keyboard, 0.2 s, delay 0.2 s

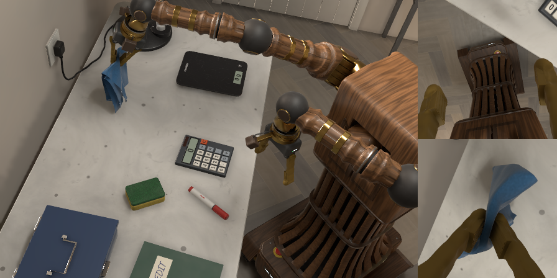R -163 1047 1142, -36 93 5, 93 36 7, 3. L 267 1046 797, 0 100 0, -57 0 82, 100. Camera 1965, 7 77 64, 100 -10 0

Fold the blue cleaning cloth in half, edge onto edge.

R> d8 f18 s1 i1 q2 x3
